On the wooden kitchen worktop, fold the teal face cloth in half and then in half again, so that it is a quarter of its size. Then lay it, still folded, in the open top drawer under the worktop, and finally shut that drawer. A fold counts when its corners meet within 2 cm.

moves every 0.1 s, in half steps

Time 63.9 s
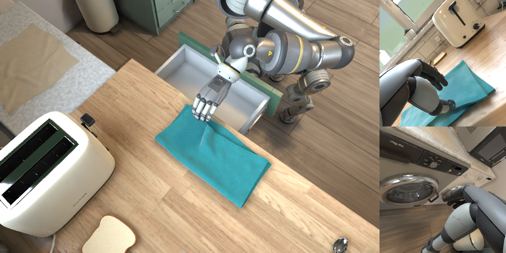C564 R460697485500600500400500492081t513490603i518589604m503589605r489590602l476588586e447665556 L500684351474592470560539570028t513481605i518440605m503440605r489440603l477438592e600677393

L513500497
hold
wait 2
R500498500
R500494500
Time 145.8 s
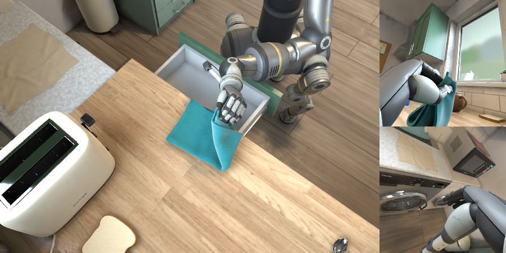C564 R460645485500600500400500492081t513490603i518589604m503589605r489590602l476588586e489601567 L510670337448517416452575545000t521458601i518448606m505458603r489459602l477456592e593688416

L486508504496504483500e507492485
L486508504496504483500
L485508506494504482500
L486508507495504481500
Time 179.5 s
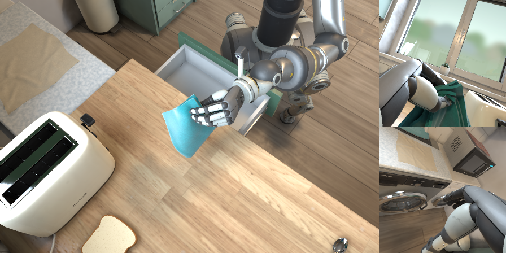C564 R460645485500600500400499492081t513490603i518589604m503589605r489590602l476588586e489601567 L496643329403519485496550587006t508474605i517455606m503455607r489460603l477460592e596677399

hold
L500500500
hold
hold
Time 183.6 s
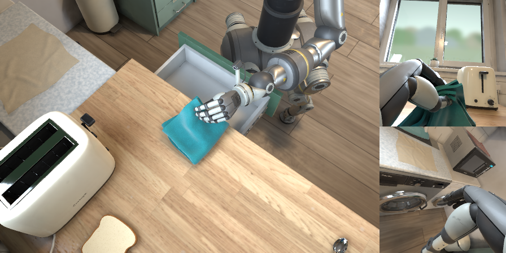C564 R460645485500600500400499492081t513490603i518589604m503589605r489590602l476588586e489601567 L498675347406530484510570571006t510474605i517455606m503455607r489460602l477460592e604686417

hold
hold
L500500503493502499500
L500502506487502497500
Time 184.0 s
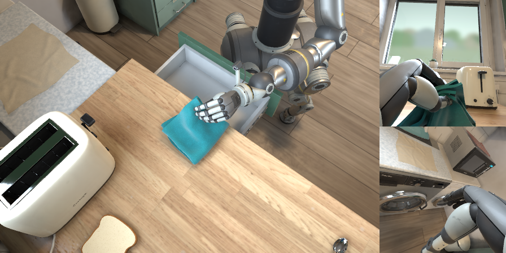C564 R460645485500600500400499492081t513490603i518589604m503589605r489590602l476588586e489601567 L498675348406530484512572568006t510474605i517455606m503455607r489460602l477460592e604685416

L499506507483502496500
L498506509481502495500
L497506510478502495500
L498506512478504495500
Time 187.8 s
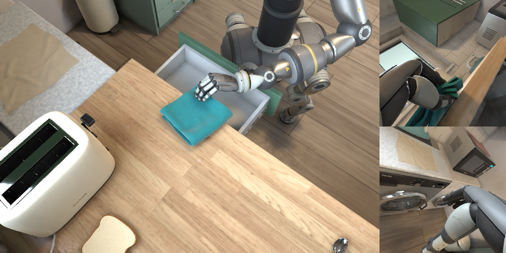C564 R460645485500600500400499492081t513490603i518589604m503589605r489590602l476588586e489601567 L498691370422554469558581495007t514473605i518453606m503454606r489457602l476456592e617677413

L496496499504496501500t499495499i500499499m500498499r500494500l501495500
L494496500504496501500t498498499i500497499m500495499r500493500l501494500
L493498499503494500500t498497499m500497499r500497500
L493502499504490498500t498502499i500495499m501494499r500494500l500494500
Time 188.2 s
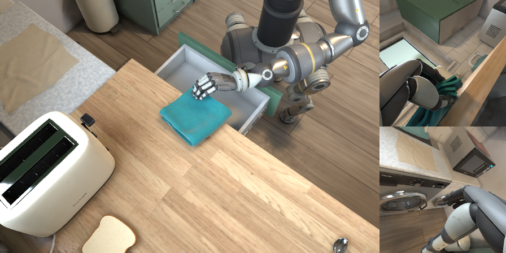C564 R460645485500600500400499492081t513490603i518589604m503589605r489590602l476588586e489601567 L497691370423555467558581500011t513472605i518448605m503448605r489449602l477448592e616678413

L494504500506488500500t499500499i500498500m501497500r500498500l500497500
L496506499507484501500t499504499i500495499m500497500r500496500l500495500
L493508496508478499500t500504499i500498500
L491508495508472499500t500507500i500496500m500496500r500494500l500494500
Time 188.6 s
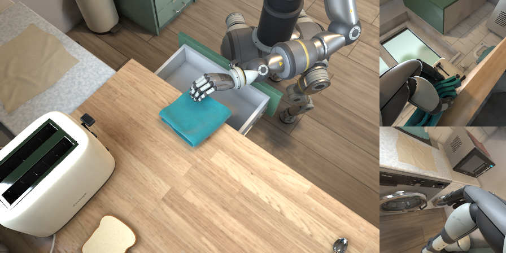C564 R460645485499600500400499492081t513490603i518589604m503589605r489590602l476588586e489601567 L496692369428557460558581513019t512476604i518444605m503445605r489445602l477443592e613682418

L492508494508468499500t501504501i500498501m500497501r500496500l500497500
L494508492508464499500t501505501i500495501m500495501r500494500l500495500
L495506491507462501500t501502500i500498500m500498500r500497500l500498499
L496506489509462502500t500505500i500495500m500495500r500495500l500495499e435538581
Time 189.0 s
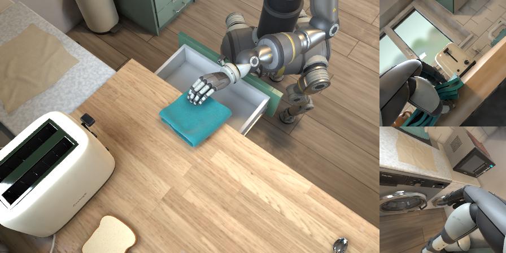C564 R460645485499600500400499492081t513490603i518589604m503589605r489590602l476588586e489601567 L495694367441560446551580532028t513481604i518440605m504440605r489439602l477438592e604691433

L495504488507462504500t500501500i500499500m500499500r500499500l500499500e425532583
L496502489505462504500t500503500i500497500m500497500r500497500l500496500e414528587
L496502492506462502500t500506500i500495500m500494500r500495500l500495500e412520583
L498502493506462502500t500510500i500491500m500491500r500491500l500493500e418510572
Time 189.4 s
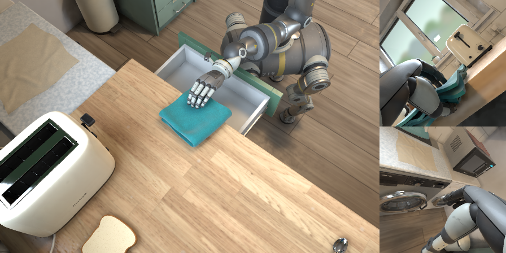C564 R460645485500600500400500492081t513490603i518589604m503589605r489590602l476588586e489601567 L495694364456562435538579549039t513487604i518435605m504435605r489435602l477433592e587697450

L501502493505462504500t500514500i500489500m500489500r500489500l500490500e425500562
L504504495503462503500t500517499i500489500m500489500r500489500l500490499e428496555
L503500497503464503500t500512500i500489500m500489500r500489500l500491497e436494543
L501500498503468500500t500509500i500489500m500489500r500489500l499491496e450494526
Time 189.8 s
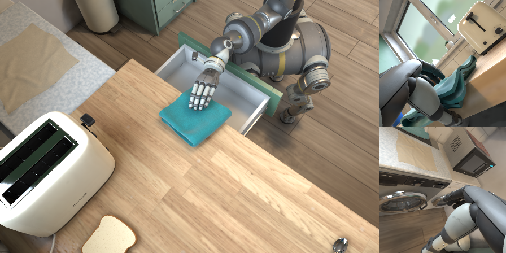C564 R460645485500600500400500492081t513490603i518589604m503589605r489590602l476588586e489601567 L496695363473563427522578559070t512504604i518421606m503421606r489420603l477421590e572697462

L501498498503470500500t500506500m500490500r500490500l500493497e465496507
L503498500503472500500i500494499e478498495
L500500500501476498500l499495498e486500486
L500500500500482500500e492500485
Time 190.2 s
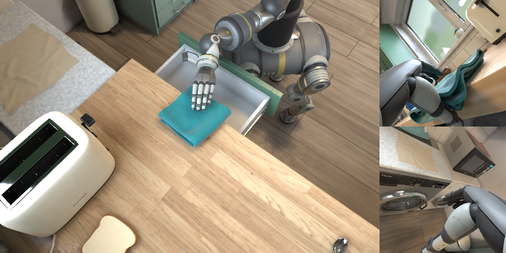C564 R460645485499600500400499492081t513490603i518589604m503589605r489590602l476588586e489601567 L497695363488564424510577563080t512508604i518413605m503413606r489412603l477415587e566696461

L501500498500488500500e496502489
Le498500493
L500500500
hold
hold
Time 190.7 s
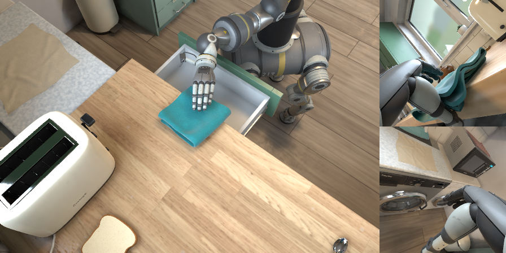C564 R460645485499600500400499492081t513490603i518589604m503589605r489590602l476588586e489601567 L497695363490564424508577564080t512509604i518413605m503413606r489412603l477415587e566696460

hold
L502506507498508499500e530506486
L505508512497518497500e560510472
L505508512495524496500e571508463
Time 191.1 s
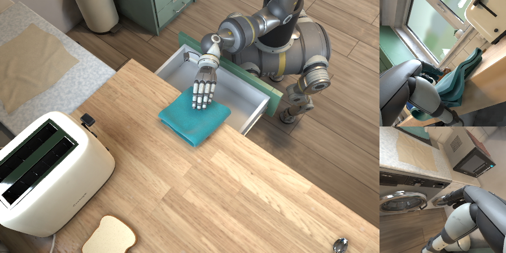C564 R460645485500600500400500492081t513490603i518589604m503589605r489590602l476588586e489601567 L498696365485563424514578561080t512509604i518413605m503413606r489412603l477415587e572697457

L502502510495524496500e569502456
L502500510495524493500e569498448
L502500507495526493500e570494441
L502500507494528492500e570488439
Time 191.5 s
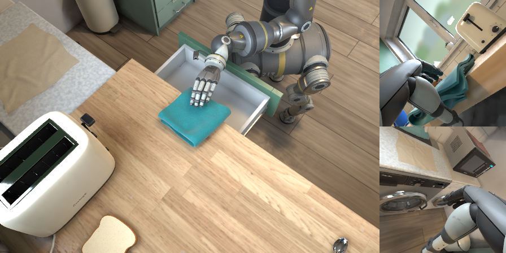C564 R460645485500600500400500492081t513490603i518589604m503589605r489590602l476588586e489601567 L498696366474561425529579554080t512509604i518413605m503413606r489412603l477415587e587697446

L500500506494528492500e561484446
L500500506494528492500
L499500504492528491500
L499500502492530491500
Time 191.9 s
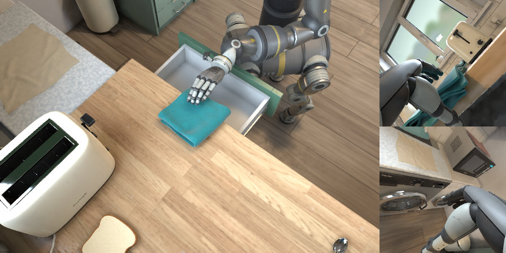C564 R460645485500600500400500492081t513490603i518589604m503589605r489590602l476588586e489601567 L497696368462559428544579542080t512509604i518413605m503413606r489412603l477415587e598694436

L498500499491530492500
L500498500489528491500
L500498503489528491500
L499498502489528491500
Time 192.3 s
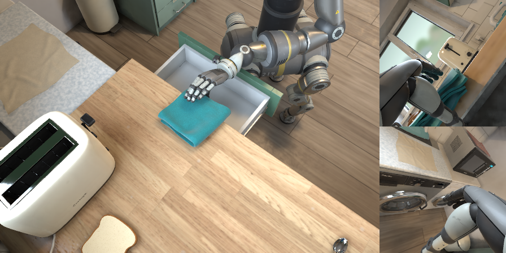C564 R460645485500600500400500492081t513490603i518589604m503589605r489590602l476588586e489601567 L497695368451557433557578525080t512509604i518413605m503413606r489412603l477415587e606689427

L500500500488528493500e529474459
L500498497488528493500e524478468
L501498496487528494500e517486480
L501498496488528495500e508494496
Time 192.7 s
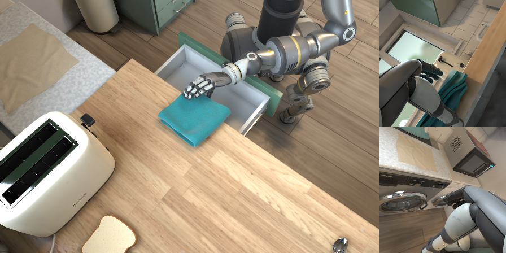C564 R460645485500600500400500492081t513490603i518589604m503589605r489590602l476588586e489601567 L497695368441553439564577505080t512509604i518413605m503413606r489412603l477415587e611684421

L500500497488526495500
L498498499488524495500
L497500500488524495500
L497498500488524495500
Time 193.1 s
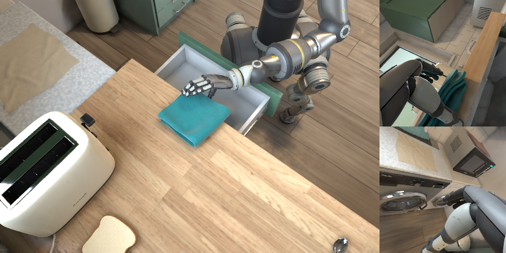C564 R460645485500600500400500492081t513490603i518589604m503589605r489590602l476588586e489601567 L496695368432551446566574487080t512509604i518413605m503413606r489412603l477415587e609687425

L500498500488524495500t500498501i500502501m500501500r500501500l500501500
L500498500490522497500m500502500r500502500l500501500
L500500500491520498500l500499500
hold
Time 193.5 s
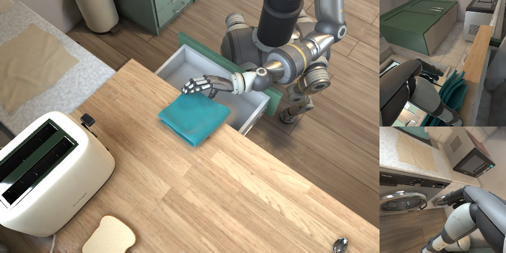C564 R460645485500600500400500492081t513490603i518589604m503589605r489590602l476588586e489601567 L496694368426548454564571471079t512506604i518414605m503415606r489414603l477416588e606688425

L500500500498504499500
hold
hold
hold
L497506503502498501500t500502499i500498499m500498499r500498500l500499499
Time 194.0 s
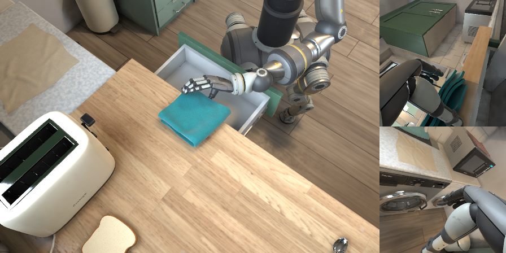C564 R460645485500600500400499492081t513490603i518589604m503589605r489590602l476588586e489601567 L496694368426549454564571471079t512507604i518415606m503415606r489414603l477415587e606688425

L493510505503494503500
L485510508505492504500m500498500
L479506509505490504500t500499500i500499499m500501500r500502500l500501501
L481502510506492502500l500500501
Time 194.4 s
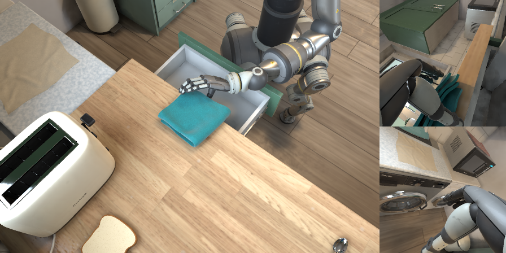C564 R460645485500600500400500492081t513490603i518589604m503589605r489590602l476588586e489601567 L493696370427548451564573476080t513508604i518416606m503413605r489413603l477414586e604690428

L485500511506492502500t500495501m500502500r500500499l500502501
L491498508502494501500i500500499m500505500r500503500l500502501
L495496506500496500500t500495500i500501499m500506500r500504500l500504502
L500494503t500494500i500504499m500506500r500505500l500504502
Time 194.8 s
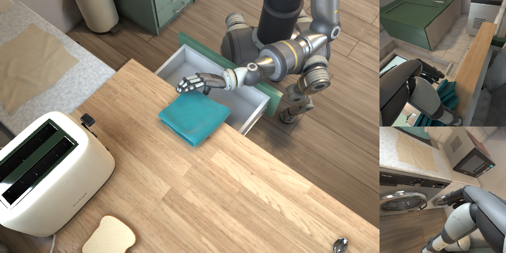C564 R460645485500600500400500492081t513490603i518589604m503589605r489590602l476588586e489601567 L491696371429549449564574481071t513503604i518420607m503418605r489416602l477418589e604690428

L503492500500498500500t500495500i500504498m500505500r500506500l500505502
L506490500t500494500m500506500l500504502
L507490501t500494500i500504499m500506500r500506500l500504501
L508494499t500494500i500504500m500505500r500507500l500505501
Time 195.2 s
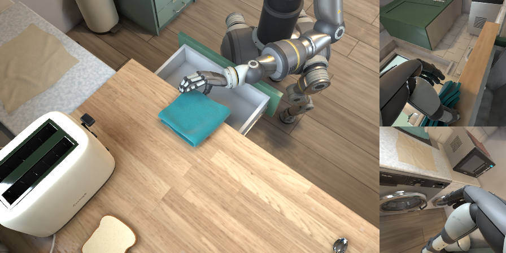C564 R460645485500600500400500492081t513490603i518589604m503589605r489590602l476588586e489601567 L492694371429549449565574481058t513496604i518425605m504425605r489423602l477424591e606688426

L508496499t500494500i500507500m500506500l500505500
L508498499t500495500r500507500l499502499
L507500498t500494500i500506500m500506500r500506500l499501499
L507500498t500492500i500505500m500507500r500508500l499504499
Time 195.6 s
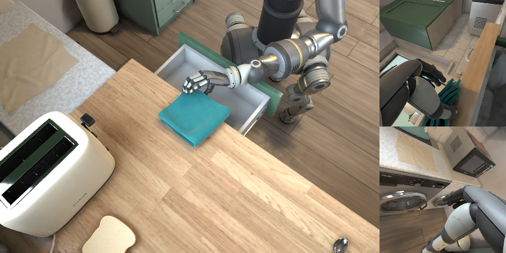C564 R460645485500600500400500492081t513490603i518589604m503589605r489590602l476588586e489601567 L493693371429549449565574481045t513490604i518432605m504431605r489431602l477431592e607688426

L508502496t500495500i500506500l499507499
L508504496t500493500i500508500m500507500r500507500l500510500
L505504497t500497500i500505500r500505500l500504500
Lt500497500i500505500m500504500r500505500l500504500
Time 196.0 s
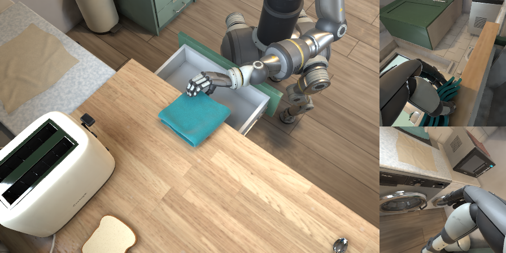C564 R460645485500600500400499492081t513490603i518589604m503589605r489590602l476588586e489601567 L495694371429549449565574481030t513482604i518440605m504439605r489439602l477439592e607689428

Lt500497500i500504500m500505500r500505500l500503500
Lt500496500
Lt500496500r500502500
Lt500495499i500503499r500503500l500503500
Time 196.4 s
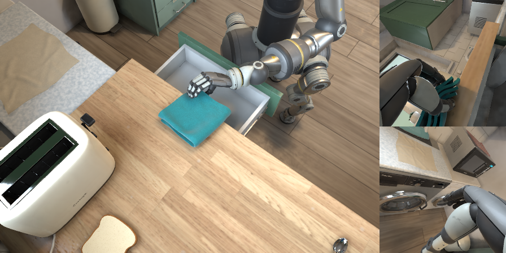C564 R460645485500600500400499492081t513490603i518589604m503589605r489590602l476588586e489601567 L495694370429549449565574481022t513479604i517444605m504444605r489444602l477442592e607689428

Lt501490497i500507498m500502499r500506500l500506500
Lt501486496i500509498m500504499
hold
Lr500502500l500502500
Lt500495499r500502500l500502500
Lt500494499i500506499m500503500r500502500
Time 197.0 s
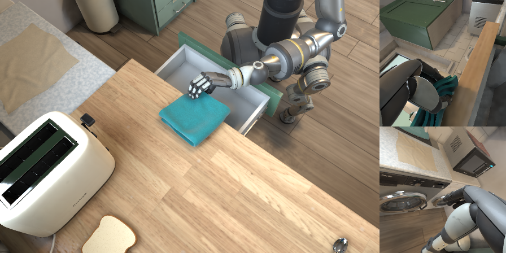C564 R460645485500600500400499492081t513490603i518589604m503589605r489590602l476588586e489601567 L495694370429549449565574481011t513471603i518448605m504447605r489450602l477449592e607689428

L503500500498502499500t501492498i500507498m500503499
L506502500496504499500t501491497i499508498m500504499r500502500l500502500
L507500498t501490497i499509498m500504499r500503500
L505498497498502499500
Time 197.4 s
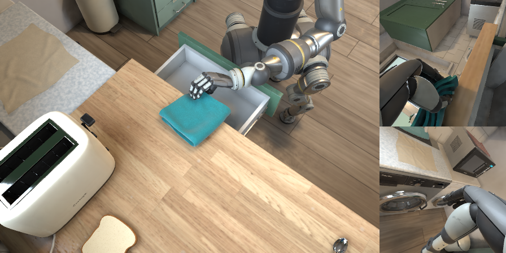C564 R460645485500600500400499492081t513490603i518589604m503589605r489590602l476588586e489601567 L496694370429548449564573479009t513470603i517448605m504448605r489452603l477451592e607689429

L504496498m500504499l500501500
L504496501498500499500t501489497i500509497m500504499r500502499l500502500
hold
L500498500i500509497m500504499
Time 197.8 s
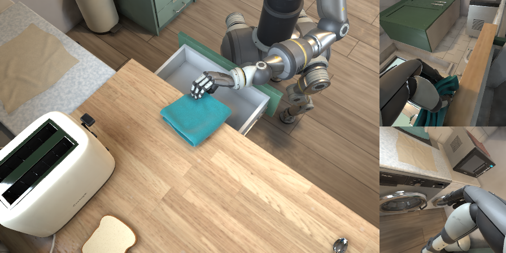C564 R460645485500600500400499492081t513490603i518589604m503589605r489590602l476588586e489601567 L497693370429548449565573478009t513470603i518449606m503449605r489454602l477453592e609688428

Lt501488496i499510497m500505498r500502500l500501500
hold
hold
Ll500501500
L500500500502500501500
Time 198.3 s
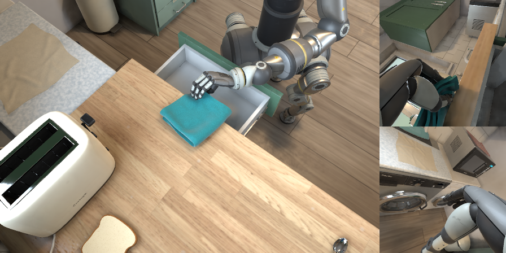C564 R460645485500600500400499492081t513490603i518589604m503589605r489590602l476588586e489601567 L497693370429548449565573478008t513470604i517449606m503449605r489455603l477454592e609688427

L501496498505498504500
L501492498508496506500
L500488500509496508500r501502499
L498486499511496509500
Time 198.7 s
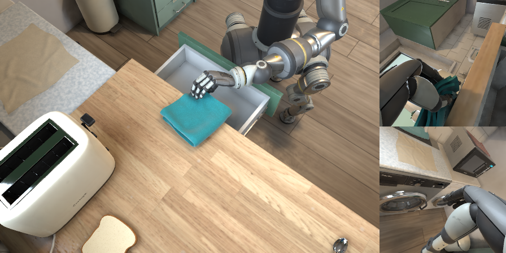C564 R460645485500600500400499492081t513490603i518589604m503589605r489590602l476588586e489601567 L497691370428548450562577484008t513470604i517449606m503449605r489455602l477454592e609688428

L500486497512494510500
L501484496514494509500
L501482496512494510500
L500482497514494512500t502487496
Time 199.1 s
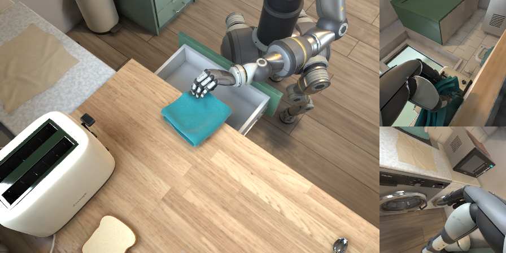C564 R460645485499600500400499492081t513490603i518589604m503589605r489590602l476588586e489601567 L497688369426547451557582494008t512470604i517450606m503449605r490455602l477455592e608688429

L501484498515494513500i500510497
L500482497515496513500
L500482494517496514500m500505499r500502500
L501480493518496513500i500511496l500501500
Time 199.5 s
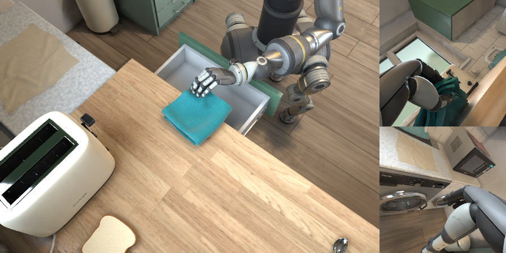C564 R460645485500600500400499492081t513490603i518589604m503589605r489590602l476588586e489601567 L497684368423546455549587506008t512470604i518450606m503450606r490455603l477455592e607689430

L501482493518496513500m500506498
L501482493518496515500t502486495
L499482492520496517500r500502499
L498482490520498517500
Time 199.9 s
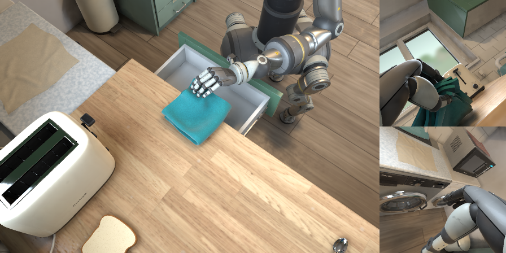C564 R460645485500600500400500492081t513490603i518589604m503589605r489590602l476588586e489601567 L497680367420544459539590520007t511471604i519451606m503450606r489456603l477455592e606690431

L499480489518498515500
L499480489521496515500
L499478489521496515500
L499478489520496517500
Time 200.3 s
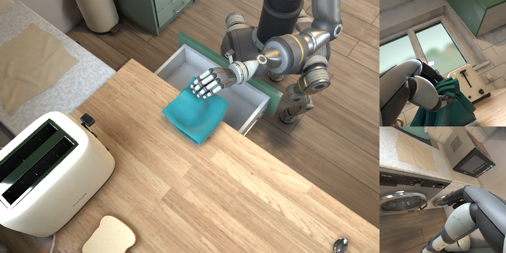C564 R460645485500600500400499492081t513490603i518589604m503589605r489590602l476588586e489601567 L496676364416540464528590535007t511470604i519451606m503450606r489456603l477455592e605690430

L499478486520498517500
L499478486523502516500
L499476486523504516500
L497478487521506515500
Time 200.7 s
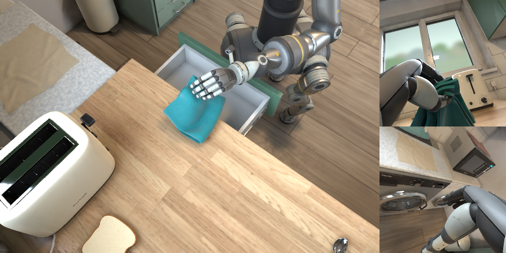C564 R460645485499600500400499492081t513490603i518589604m503589605r489590602l476588586e489601567 L496671362411535471518585549007t511470604i519451606m503450606r489456603l477455592e604689427

L496478486520508514500
L496480483520508514500
L496480483521506515500
L494480485521506515500
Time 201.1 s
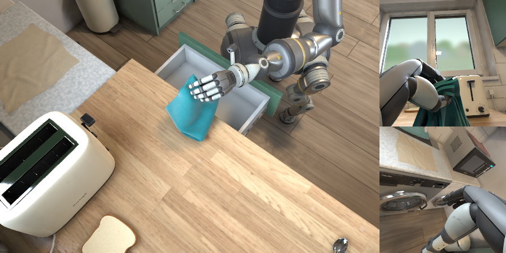C564 R460645485500600500400499492081t513490603i518589604m503589605r489590602l476588586e489601567 L495666359406529481512579561007t511470604i519451606m503450606r489456603l477455592e604688422

L493478484518508515500
L493478481517508514500
L491478479518506513500
L491478479518506513500
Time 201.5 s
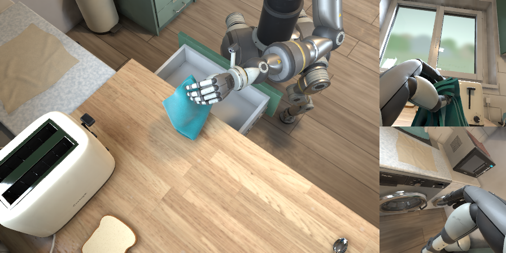C564 R460645485500600500400499492081t513490603i518589604m503589605r489590602l476588586e489601567 L493661355403521490508571570007t511470604i519451606m503450606r489456603l477455592e602686416

L490476481517506511500
L487476481517506511500
L487474478515508507500
L487474476514508502500
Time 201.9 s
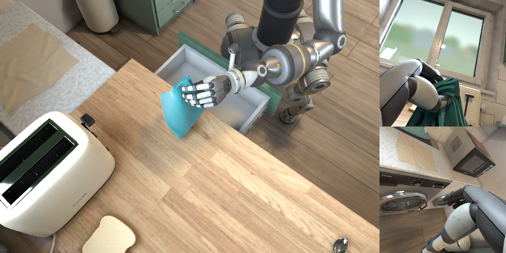C564 R460645485500600500400500492081t513490603i518589604m503589605r489590602l476588586e489601567 L490656351401515497508563577007t510470604i519451606m503450606r489456603l477455592e600683410

L486470473514508499500
L483470470513510497500
L482470469511510496500
L482470469511508496500
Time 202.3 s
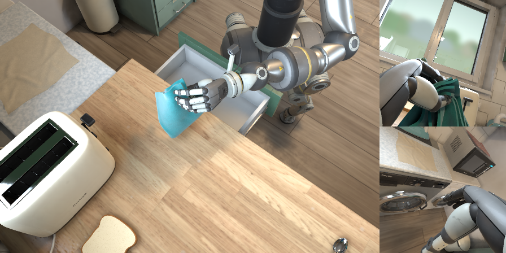C564 R460645485500600500400499492081t513490603i518589604m503589605r489590602l476588586e489601567 L486649345402517506515555582007t510470604i519452605m503450605r489456603l477455592e601672396

L482470472510508498500
L484476476507506498500l500501500
L490486487504502498500
hold
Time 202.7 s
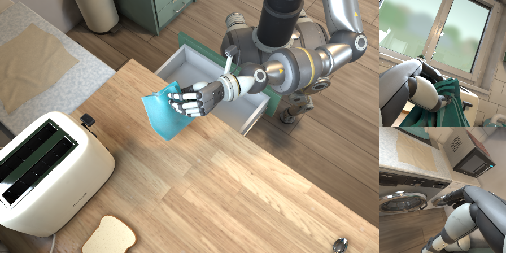C564 R460645485500600500400500492081t513490603i518589604m503589605r489590602l476588586e489601567 L484645341402518510518551584007t510470604i518452605m503451605r489456603l477456592e600664388

hold
hold
hold
hold
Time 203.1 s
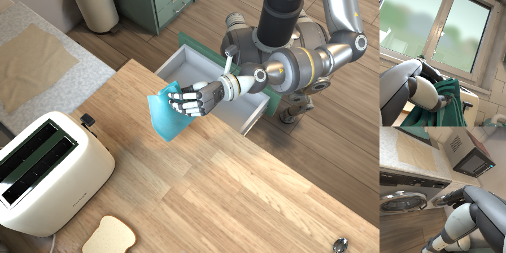C564 R460645485500600500400500492081t513490603i518589604m503589605r489590602l476588586e489601567 L484645341402518510518551584007t510470604i518452605m503451605r489456603l477456592e600663388

hold
hold
hold
hold
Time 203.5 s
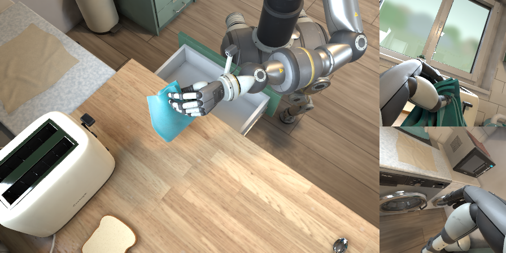C564 R460645485500600500400499492081t513490603i518589604m503589605r489590602l476588586e489601567 L484645341402518510518551584007t510470604i518452605m503451605r489456603l477456592e600664388

hold
hold
hold
hold
